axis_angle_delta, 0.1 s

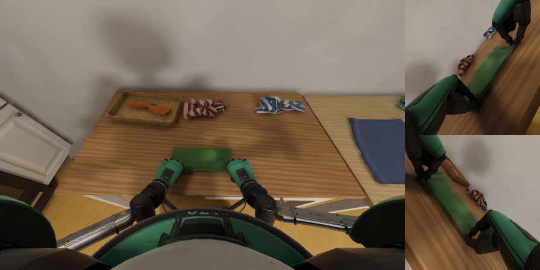R 302 -115 839, 40 0 -92, 86 33 38, 0, tips 16 38 125, 17 52 126, 6 45 63, -10 43 56, -22 42 51. L 302 98 837, 41 -1 -91, -83 41 -37, 0, tips 9 -42 125, 17 -51 126, 7 -45 63, -10 -43 56, -22 -41 51. Base. Head 0 52. Camera 93 0 1381, 58 0 -81, 0 -100 0

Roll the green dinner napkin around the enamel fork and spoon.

right position: 0.0 -0.1 0.0; rotation: -0.90 -0.39 -0.21 0.1; thumb: 0.0 -0.5 -0.1; index: -0.1 0.7 -0.1; middle: 0.0 0.0 0.6; ring: 0.0 -0.2 0.6; little: 0.1 -0.3 0.4
left position: 0.0 0.0 0.0; thumb: 0.6 0.8 0.0; index: -0.1 -0.8 0.0; middle: 0.0 0.1 0.8; ring: 0.0 0.4 0.5; little: 0.1 0.2 0.5
base: 0.0 0.0 0.0
head: 0.1 -0.1
